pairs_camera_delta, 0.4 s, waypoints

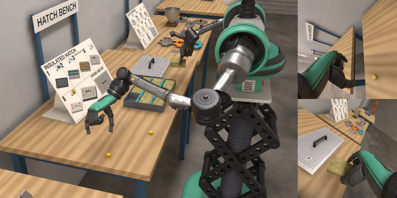R 185 -224 1918, -21 84 49, 15 -47 87, 32, tips 15 13 124, 15 77 125, 6 44 64, -10 41 57, -22 41 52. L -183 115 1227, 3 99 12, 96 -6 29, 44, tips 15 -6 124, 15 -87 126, 6 -44 74, -10 -40 66, -21 -39 59. Base. Camera 831, 1 -88 -48

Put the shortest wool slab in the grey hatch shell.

R: position x=-20 y=+4 z=-12 rotation rx=+0.0 ry=-3.5 rz=-1.9 grip=-15 thumb thumb_x=+1 thumb_y=+22 thumb_z=-4 index index_x=+2 index_y=-22 index_z=-4 middle middle_x=+0 middle_y=+1 middle_z=-1 ring ring_x=-1 ring_y=+3 ring_z=-2 little little_x=+0 little_y=+1 little_z=-1 | L: position x=+0 y=+0 z=+0 grip=-1 thumb thumb_x=+0 thumb_y=+1 thumb_z=+0 index index_x=+0 index_y=+0 index_z=+0 middle middle_x=+0 middle_y=+0 middle_z=+0 ring ring_x=+0 ring_y=+0 ring_z=+0 little little_x=+0 little_y=+0 little_z=+0 | base forward=+0 left=+0 turn_left=+0.0
